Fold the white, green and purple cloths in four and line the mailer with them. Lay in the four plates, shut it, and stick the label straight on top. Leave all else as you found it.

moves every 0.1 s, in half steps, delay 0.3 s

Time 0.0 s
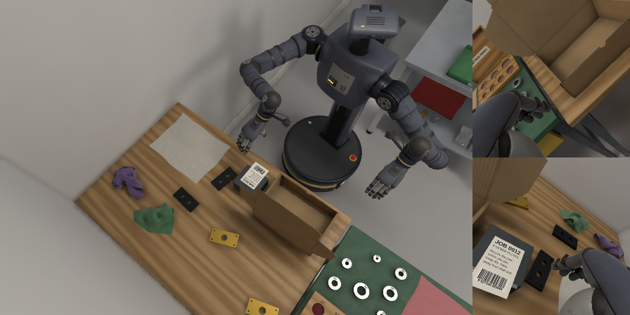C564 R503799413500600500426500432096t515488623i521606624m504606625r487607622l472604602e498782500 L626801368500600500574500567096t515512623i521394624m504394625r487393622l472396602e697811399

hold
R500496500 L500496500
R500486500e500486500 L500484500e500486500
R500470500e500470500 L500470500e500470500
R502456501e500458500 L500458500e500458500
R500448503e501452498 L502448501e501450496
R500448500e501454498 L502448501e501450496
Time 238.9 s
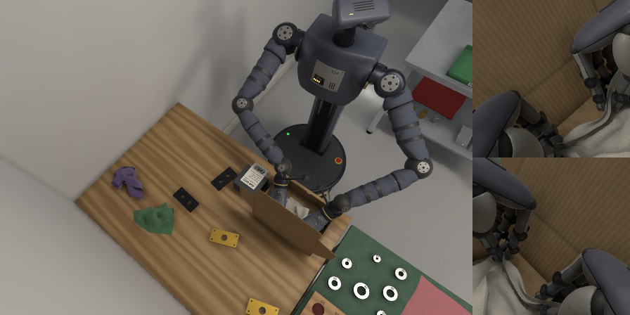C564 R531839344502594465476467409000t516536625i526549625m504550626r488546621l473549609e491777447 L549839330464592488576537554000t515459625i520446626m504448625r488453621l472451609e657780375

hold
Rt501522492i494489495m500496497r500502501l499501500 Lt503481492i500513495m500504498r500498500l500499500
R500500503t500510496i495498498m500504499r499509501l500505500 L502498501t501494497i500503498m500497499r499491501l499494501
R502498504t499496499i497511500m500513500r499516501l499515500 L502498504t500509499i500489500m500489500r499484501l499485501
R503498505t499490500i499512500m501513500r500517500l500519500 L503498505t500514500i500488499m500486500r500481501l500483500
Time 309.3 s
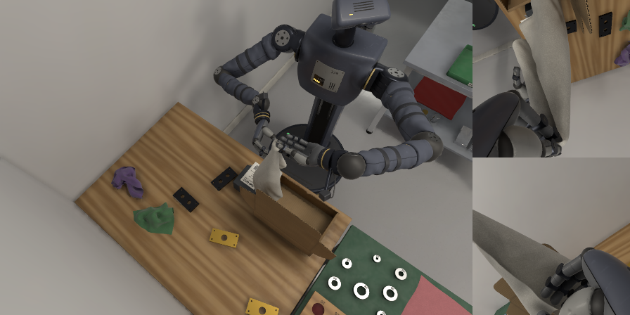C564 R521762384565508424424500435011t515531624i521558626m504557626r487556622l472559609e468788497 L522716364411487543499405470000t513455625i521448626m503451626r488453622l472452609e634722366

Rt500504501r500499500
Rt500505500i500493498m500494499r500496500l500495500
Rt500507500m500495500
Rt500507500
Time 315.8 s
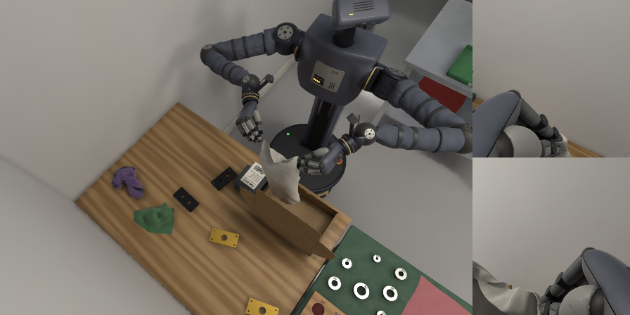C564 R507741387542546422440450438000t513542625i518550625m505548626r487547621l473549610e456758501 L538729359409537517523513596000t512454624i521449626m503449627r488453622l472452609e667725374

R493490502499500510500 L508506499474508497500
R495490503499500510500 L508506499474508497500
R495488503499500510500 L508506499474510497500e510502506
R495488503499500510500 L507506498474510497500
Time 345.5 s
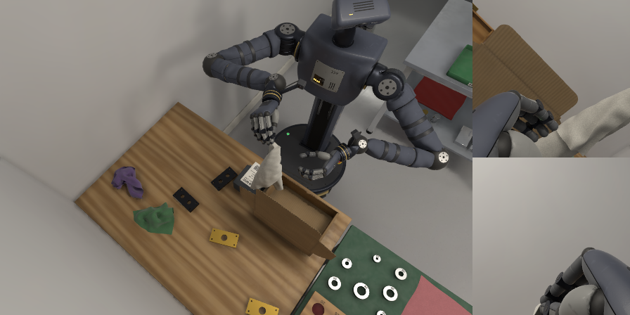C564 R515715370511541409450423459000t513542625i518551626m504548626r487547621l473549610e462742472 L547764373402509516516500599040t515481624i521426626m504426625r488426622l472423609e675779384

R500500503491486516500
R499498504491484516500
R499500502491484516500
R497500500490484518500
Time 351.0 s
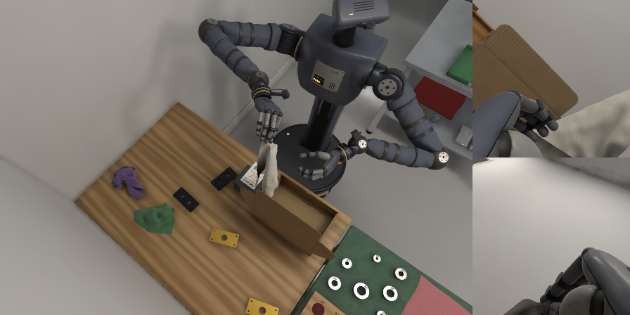C564 R514717371482545413545424452000t513542624i518551626m505548626r487547621l473549610e464711489 L547764373402509516516500599040t515481624i521426626m504426625r488426622l472423609e675779384

R502500501516512521500
R502500501516512521500e547436503
R502498501516510521500
R502498501517508520500
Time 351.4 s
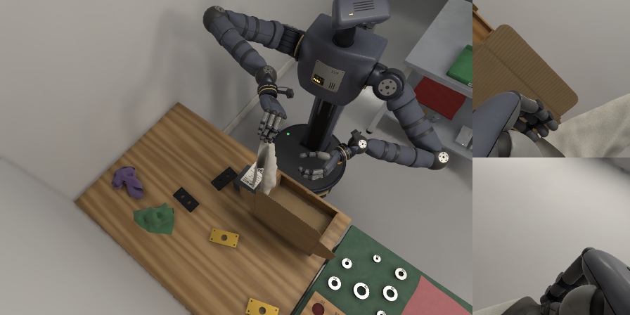C564 R514717371466551421550438439000t513542624i518551626m505548626r487547621l473549610e471698489 L547764373402509516516500599040t515481624i521426626m504426625r488426622l472423609e675779384

R500500500519508518500
R498500499518508515500
R500500500521510512500e548458496
R500498500521510512500e539470491
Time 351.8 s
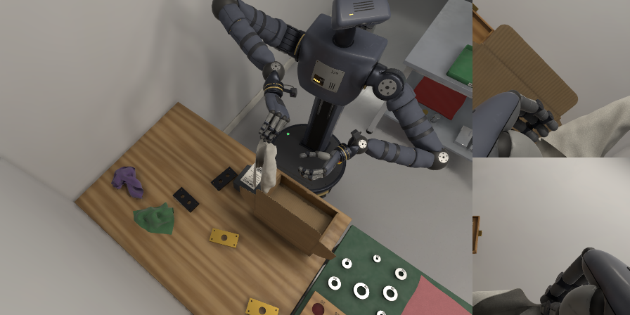C564 R513717372453554430553454429000t513543624i518551626m505548626r487547621l473549610e481686490 L547764373402509516516500599040t515481624i521426626m504426625r488426622l472423609e675779384

R500498500522510511500e530482486
R500500500525510511500e525490479
R498502499525512511500
R501502498522512508500
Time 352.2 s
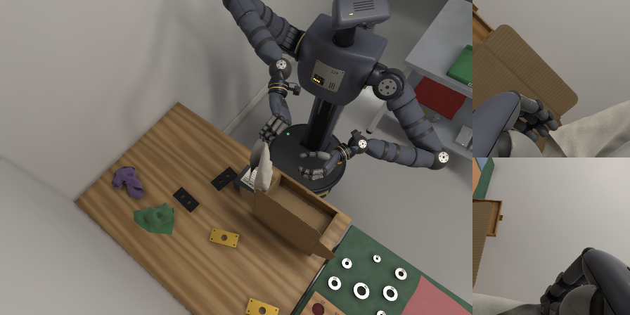C564 R513717372443559442552471419000t513543624i518551626m505548626r487547621l473549610e490680488 L547764373402509516516500599040t515481624i521426626m504426625r488426622l472423609e675779384

R503500500516508506500
R503500503510504503500
R500500503506502502500
hold
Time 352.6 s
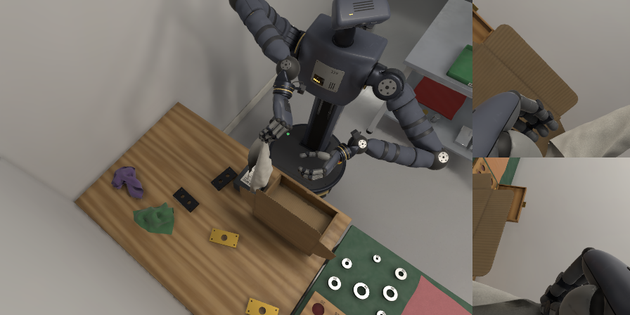C564 R512718372435564458546488412000t513543624i518551626m505548626r487547621l473549610e495677484 L547764373402509516516500599040t515481624i521426626m504426625r488426622l472423609e675779384

hold
hold
hold
hold
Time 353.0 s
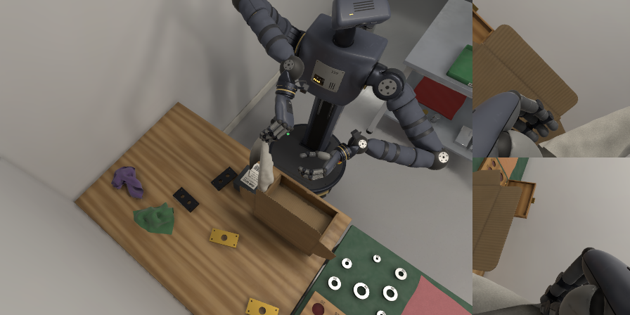C564 R512717373434564461545492411000t513543624i518551626m505548626r487547621l473549610e496677483 L547764373402509516516500599040t515481624i521426626m504426625r488426622l472423609e675779384

hold
hold
hold
hold
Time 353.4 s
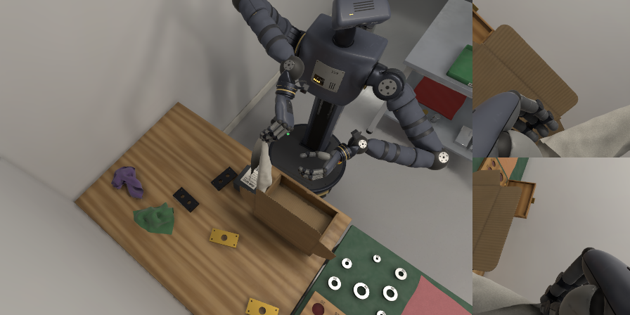C564 R513717373434564461545492411000t513543624i518551626m505548626r487547621l473549610e496677483 L547764373402509516516500599040t515481624i521426626m504426625r488426622l472423609e675779384

hold
hold
hold
hold
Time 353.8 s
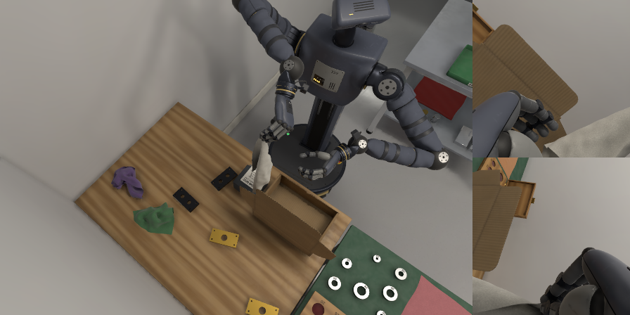C564 R512718373434564461545492411000t513543624i518551626m505548626r487547621l473549610e496677483 L547764373402509516516500599040t515481624i521426626m504426625r488426622l472423609e675779384

hold
hold
hold
hold
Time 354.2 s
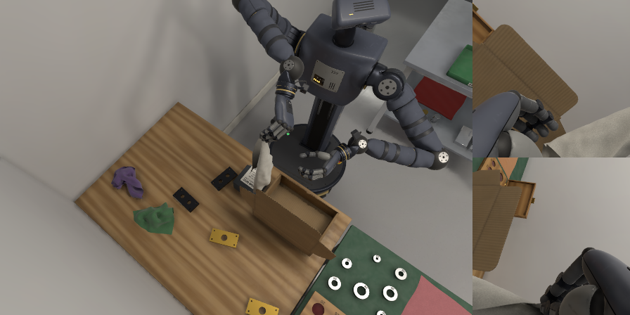C564 R512718373434564461545492411000t513543624i518551626m505548626r487547621l473549610e496677483 L547764373402509516516500599040t515481624i521426626m504426625r488426622l472423609e675779384

hold
hold
hold
hold
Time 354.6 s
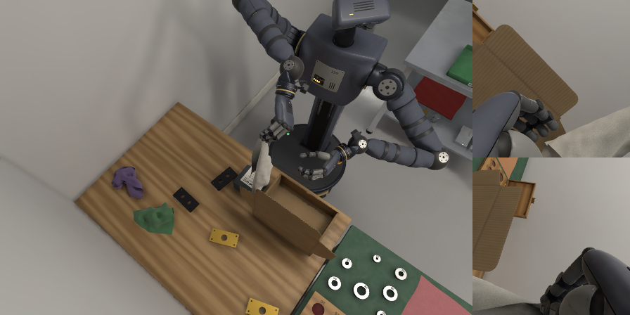C564 R512718373434564461545492411000t513543624i518551626m505548626r487547621l473549610e496677483 L547764373402509516516500599040t515481624i521426626m504426625r488426622l472423609e675779384

hold
hold
hold
hold
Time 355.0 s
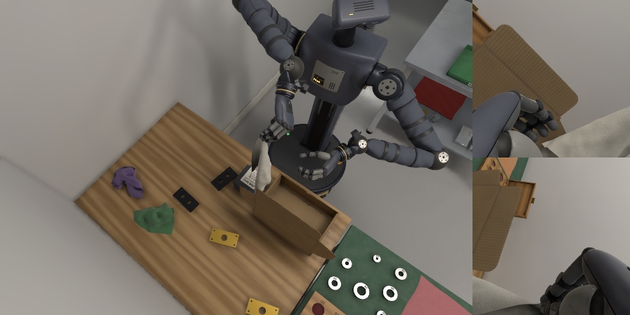C564 R512718373434564461545492411000t513543624i518551626m505548626r487547621l473549610e496677483 L547764373402509516516500599040t515481624i521426626m504426625r488426622l472423609e675779384

hold
hold
hold
hold
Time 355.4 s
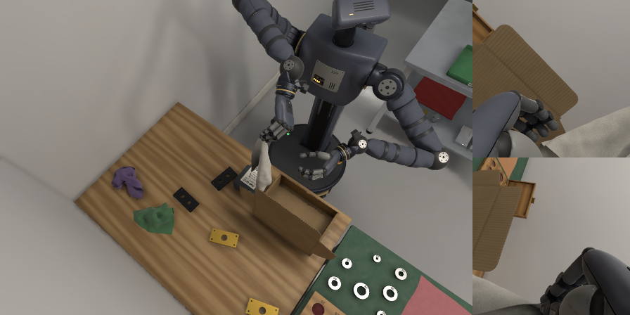C564 R512718373434564461545492411000t513543624i518551626m505548626r487547621l473549610e496677483 L547764373402509516516500599040t515481624i521426626m504426625r488426622l472423609e675779384

hold
hold
hold
hold
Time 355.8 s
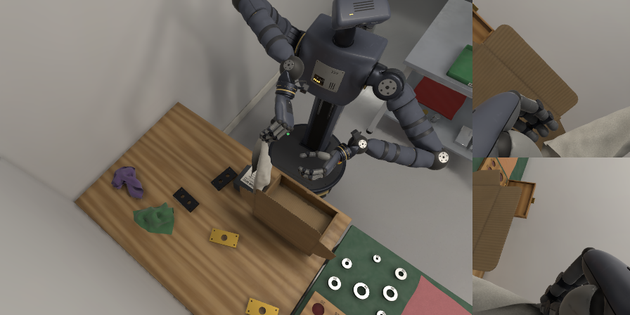C564 R512718373434564461545492411000t513543624i518551626m505548626r487547621l473549610e496677483 L547764373402509516516500599040t515481624i521426626m504426625r488426622l472423609e675779384

hold
hold
hold
hold
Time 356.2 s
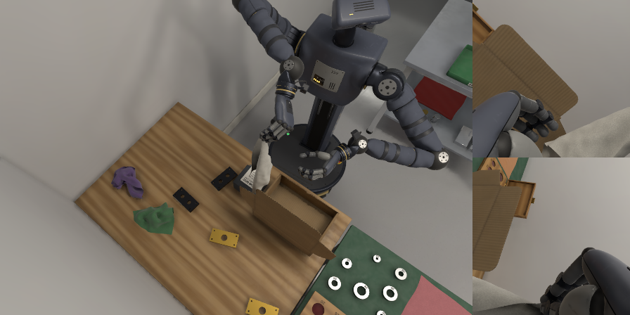C564 R512718373434564461545492411000t513543624i518551626m505548626r487547621l473549610e496677483 L547764373402509516516500599040t515481624i521426626m504426625r488426622l472423609e675779384

hold
hold
hold
hold
